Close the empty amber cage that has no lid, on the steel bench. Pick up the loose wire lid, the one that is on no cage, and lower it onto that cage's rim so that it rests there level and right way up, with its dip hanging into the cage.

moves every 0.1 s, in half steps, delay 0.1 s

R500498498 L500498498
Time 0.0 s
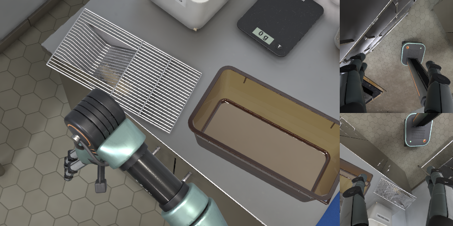C566 R478750335500600500400500492126t500425646i512574647m488574647e529726285 L305772335500600500600500508126t500575645i512426647m488426647e267698267

R500496498e500498500 L500496498
R500488498e500492502 L500490498e498492500
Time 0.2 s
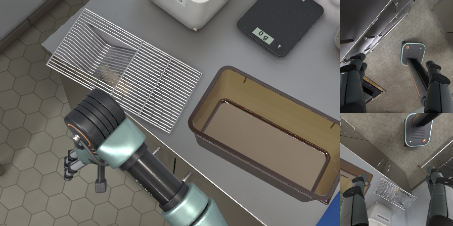C566 R479750335500600500400500492126t500425646i512574647m488574647e529726285 L305772335500600500600500508126t500575645i512426647m488426647e267698267

R500478498e500482502 L498480498e496486499
R498470498e500472500 L499470496e498474500
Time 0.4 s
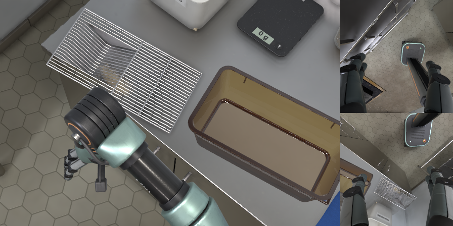C566 R479748335500600500400500492126t500425646i512574647m488574647e529725285 L305771335500600500600500508126t500575645i512426647m488426647e267697267

R499460496e499456496 L501460496e500462498
R499452496e493432481 L500452498e505450497
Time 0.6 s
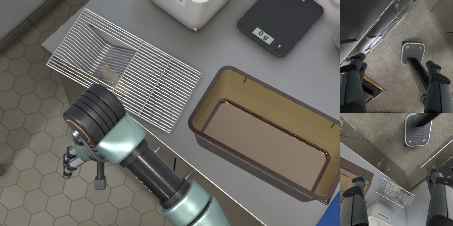C566 R479745335500600500400500492126t500425646i512574647m488574647e529722285 L305767334500600500600500508126t500575645i512426647m488426647e267694267

R500442498e485406463 L500442498e511442496
R498446498e488420474 L499446496e509446495
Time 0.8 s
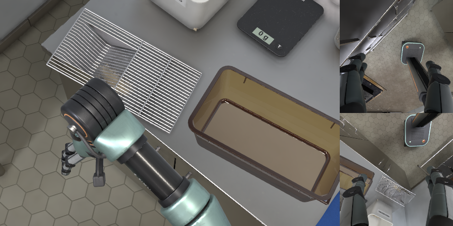C566 R479740335500600500400500492126t500425646i512574647m488574647e528716283 L305762335500600500600500508126t500575645i512426647m488426647e267689266

R499452496e497448493 L501452496e502454498
R498456498e502462502 L500456498e498458500
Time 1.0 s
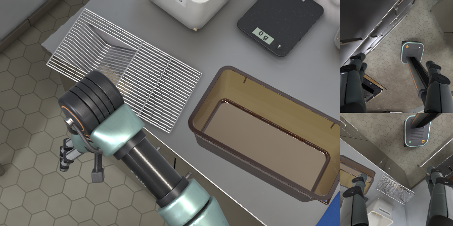C566 R479734335500600500400500492126t500425646i512574647m488574647e527706279 L305757334500600500600500508126t500575645i512426647m488426647e269683266

R500456500e502458502 L500456500e498458500
R500456500e500456498 L500456500e500458500
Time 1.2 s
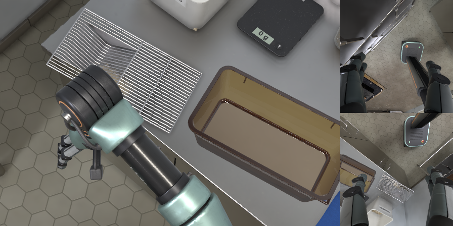C566 R478730335500600500400500492126t500425646i512574647m488574647e527702280 L305752334500600500600500508126t500575645i512426647m488426647e268679266

R500456498e502460502 L500458498e500458502
R499456496e500458500 L501458496e500458500
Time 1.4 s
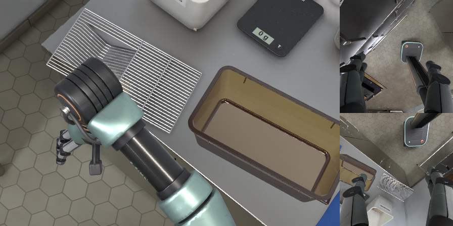C566 R479725335500600500400500492126t500425646i512574647m488574647e527697279 L305747335500600500600500508126t500575645i512426647m488426647e268674266

R498458498e502462502 L500458498e498460502
R500456498e500456500 L498454498e500458500
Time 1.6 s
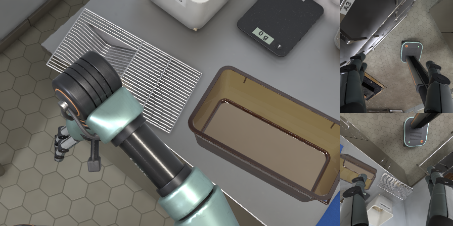C566 R479720335500600500400500492126t500425646i512574647m488574647e527693280 L305743334500600500600500508126t500575645i512426647m488426647e268670266

R500458498e502462502 L500458498e498460500
R500454498e498454498 L500456498e500456500
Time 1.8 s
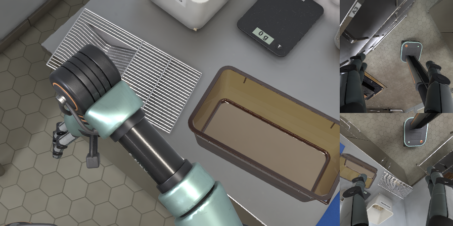C566 R479716335500600500400500492126t500425646i512574647m488574647e527689280 L305738334500600500600500508126t500575645i512426647m488426647e268665266

R498454498e500456498 L500456498e500456500
R499454496e500458500 L498454498e500456500
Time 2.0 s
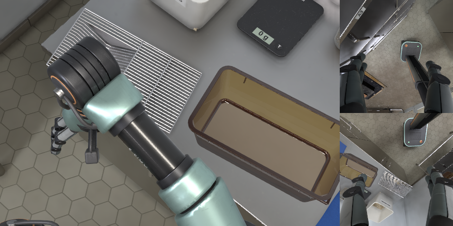C566 R479712335500600500400500492126t500425646i512574647m488574647e527684280 L305734335500600500600500508126t500575645i512426647m488426647e268661266

R499458496e501462504 L499456496e498460500
R500454498e500454498 L500454498e500456500
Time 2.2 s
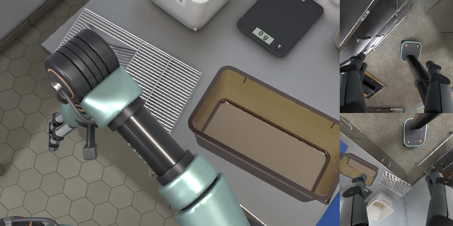C566 R478707335500600500400500492126t500425646i512574647m488574647e527679280 L305729335500600500600500508126t500575645i512426647m488426647e268656266

R500454498e500456500 L500456498e500456500
R500458498e501464504 L500458498e500458502
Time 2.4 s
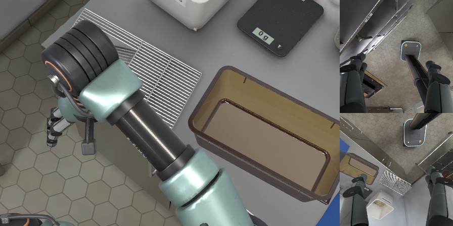C566 R479702335500600500400500492126t500425646i512574647m488574647e527675280 L305725335500600500600500508126t500575645i512426647m488426647e268651266

R500456498e500456500 L501454496e500456500
R500456498e500458500 L500456498e500458500
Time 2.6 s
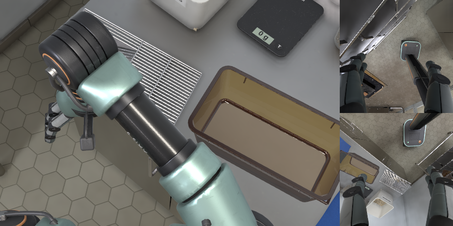C566 R479698335500600500400500492126t500425646i512574647m488574647e527671280 L305720335500600500600500508126t500575645i512426647m488426647e268647266

R499460496e505472509 L500460498e496462501
R499466496e513502532 L500468498e489470504
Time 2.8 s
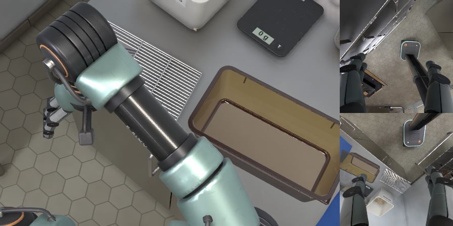C566 R479693335500600500400500492126t500425646i512574647m488574647e527666280 L305716335500600500600500508126t500575645i512426647m488426647e268642266

R500476498e513512534 L500476498e489480504
R500488500e505504517 L500488498e496490501
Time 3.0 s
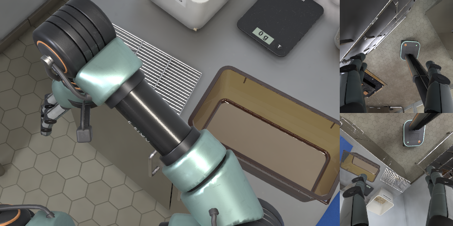C566 R478690335500600500400500492126t500425646i512574647m488574647e528665283 L305713334500600500600500508126t500575645i512426647m488426647e267639266

Re500498502
hold
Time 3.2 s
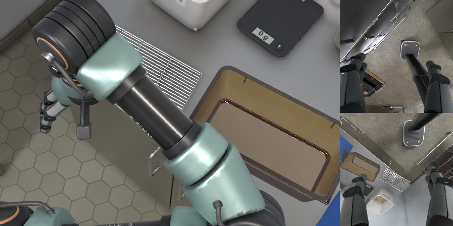C566 R478690335500600500400500492126t500425646i512574647m488574647e529666285 L305712335500600500600500508126t500575645i512426647m488426647e267638267

L499496496
hold
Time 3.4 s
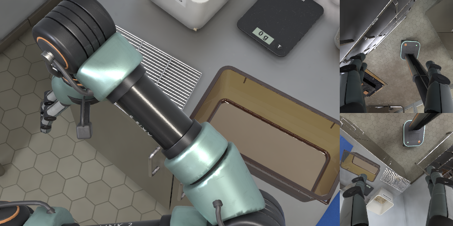C566 R478690335500600500400500492126t500425646i512574647m488574647e529666285 L305712335500600500600500508126t500575645i512426647m488426647e267638267

hold
R498506512501492504500t500508500i500492500m500492500
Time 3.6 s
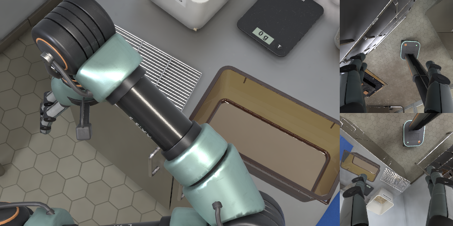C566 R478690335500600500400500492126t500425646i512574647m488574647e529666285 L305712334500600500600500508126t500575645i512426647m488426647e267637267

R496516528501482508500t500512500i500488500m500488500
R493530547500472512500t500511500i500489500m500489500e504538541
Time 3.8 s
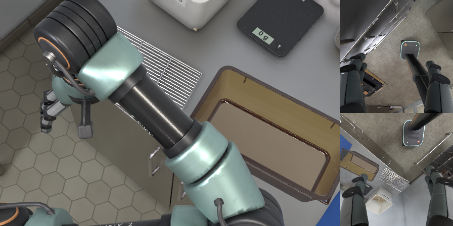C566 R478691337498600500401498488124t500429646i512569647m488569647e529668287 L305712334500600500600500508126t500575645i512426647m488426647e267637267

R490538561501466516500t500509499i500490499m500490499e501532535
R490542563503464519500t500507500i500489500m500489500e501554545
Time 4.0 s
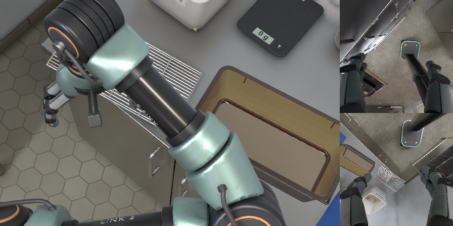C566 R477694343493600500403493477108t500437646i512562647m488562647e530672291 L305712335500600500600500508126t500575645i512426647m488426647e267637267

R491540557505468519500t500506500i500489500m500489500e498558540
R492540553505470519500t500506500i500488500m500488500e496566542
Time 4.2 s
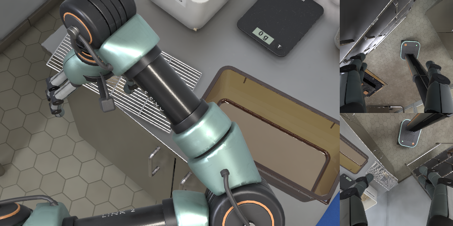C566 R476699349486599499407487465098t500441646i512555647m488555647e530677296 L305712335500600500600500508126t500575645i512426647m488426647e267637267

R488548563508464524500t500507500i500489500m500489500e493566533
R486564579513454530500t500507500i500489500m500489500e483590544
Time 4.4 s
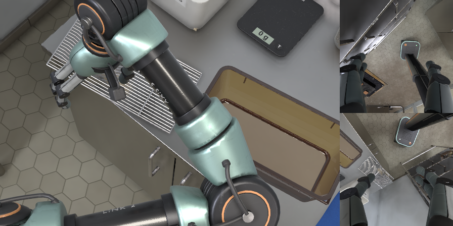C566 R475703355479598499413481455088t500444646i512549647m488549647e530683300 L305712335500600500600500508126t500575645i512426647m488426647e267637267

R486578591519450535500t500508500i500488500m500488500e479602541
R486584593524450540500t500508500i500488500m500488500e466604537
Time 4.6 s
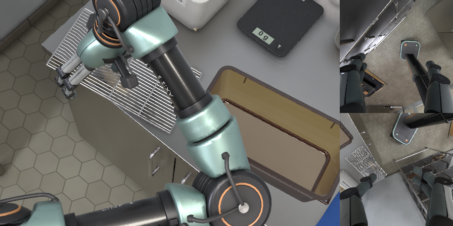C566 R473711364467594499425473439077t500448646i512543647m488543647e528692304 L305712334500600500600500508126t500575645i512426647m488426647e267637267

R486584587530452539500t500509500i500490500m500490500
R488584579536456540500t500509500i500495500m500495500
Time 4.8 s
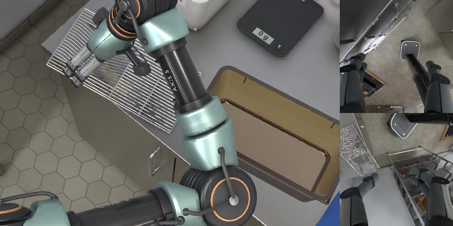C566 R472720375453588500442469424065t500453646i512536647m488536647e525704309 L305712335500600500600500508126t500575645i512426647m488426647e267637267

R489580571541460539500t500509500i500497500m500497500
R488580567547464538500t500507500i500499500m500499500
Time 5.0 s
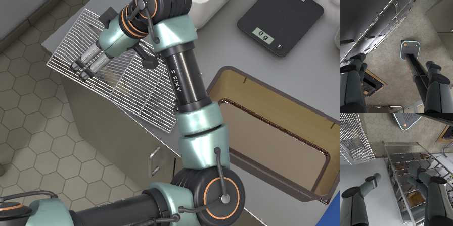C566 R470729383441581502459472413057t500459646i512532647m488532647e522712310 L305712335500600500600500508126t500575645i512426647m488426647e267637267

R488578561553470537500t500508498i500491498m500491498
R489576555557476535500t500504500i500499500m500499500
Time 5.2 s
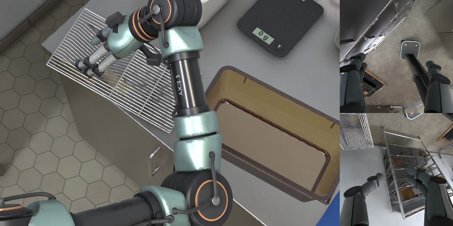C566 R469737390430571507474484405052t500463646i512532647m488532647e518720311 L305712335500600500600500508126t500575645i512426647m488426647e267638267

R492572549560484532500t500507499i500495499m500495499
R493570545562492528500t500502501i500503501m500503501
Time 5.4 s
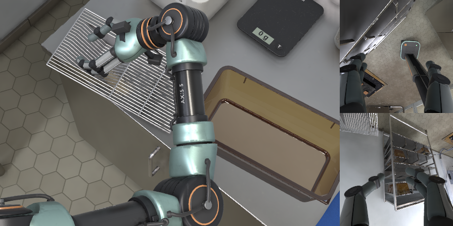C566 R468745396420559514483501401045t500466645i512528646m488528646e515726310 L305712335500600500600500508126t500575645i512426647m488426647e267638267

R492568541565502524500
R490568537568510521500
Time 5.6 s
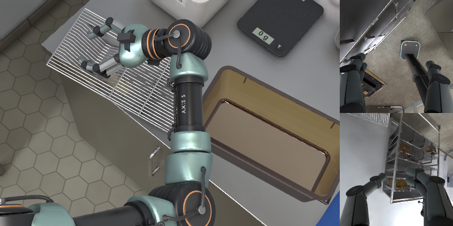C566 R467752401415546524484521404043t500469645i512528646m488528646e512730308 L305712335500600500600500508126t500575645i512426647m488426647e267637267

R491566533569518515500i500502500m500502500
R493564531567524510500
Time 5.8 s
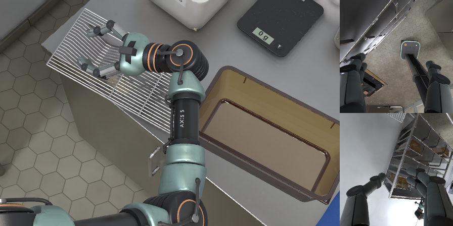C566 R466759406413532538478543412045t500468646i512530647m488530647e509735305 L305712335500600500600500508126t500575645i512426647m488426647e267637267

R493560529560534503500
R491562529555542496500
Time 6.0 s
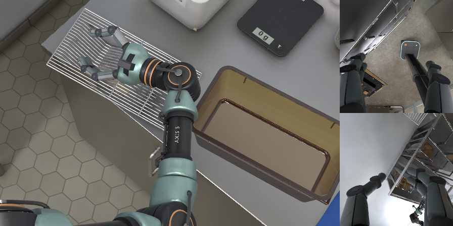C566 R465766410417519552469561427046t500468646i512531647m488531647e505741302 L305712335500600500600500508126t500575645i512426647m488426647e267637267

R492560527548550489500
R492558525541556484500
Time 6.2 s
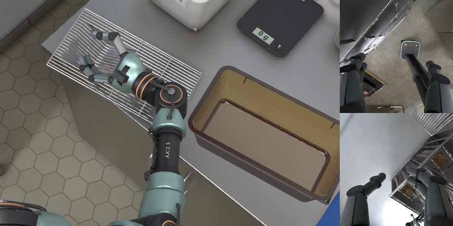C566 R465772413427509567460574446046t500468646i512531647m488531647e500746298 L305712335500600500600500508126t500575645i512426647m488426647e267637267

R490554523528558478500
R490550523516560474500
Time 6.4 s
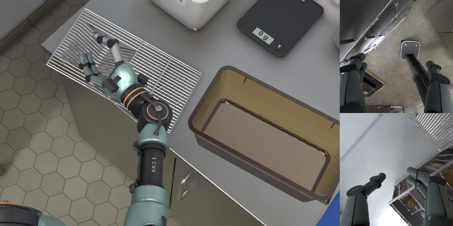C566 R465779416443504582455582465046t500468646i512531647m488531647e494751294 L305712335500600500600500508126t500575645i512426647m488426647e267637267

R490542523502558474500
R493540519492556474500
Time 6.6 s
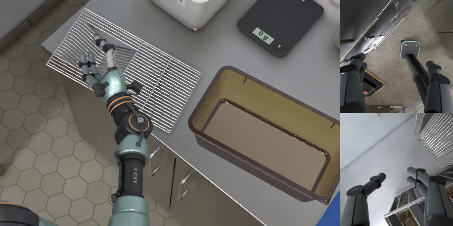C566 R464784419462505592457587477046t500468646i512531647m488531647e486756290 L305712335500600500600500508126t500575645i512426647m488426647e267637267

R496534516488552476500
R498528512485550479500
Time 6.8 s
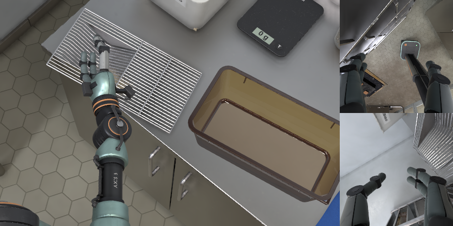C566 R464789422481511598461590482046t500468646i512531647m488531647e478759288 L305712335500600500600500508126t500575645i512426647m488426647e267637267

R499524508480548483500
R499524504474550482500
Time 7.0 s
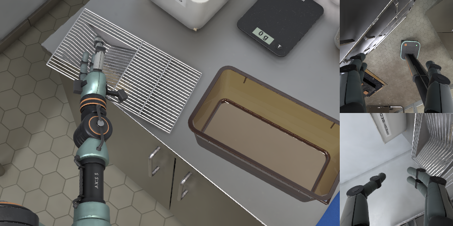C566 R464791423499518598465592483046t500468646i512531647m488531647e470762288 L305712335500600500600500508126t500575645i512426647m488426647e267637267

R498524502469550481500
R498520500465548480500
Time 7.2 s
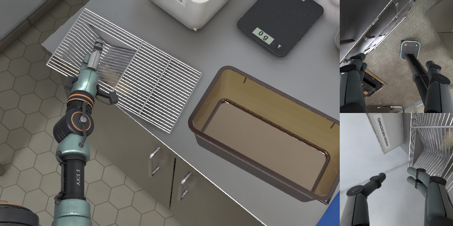C566 R464795423518527595467592480046t500468646i512531647m488531647e461763289 L305712335500600500600500508126t500575645i512426647m488426647e267637267

R497518495456542481500
R498518490448534482500
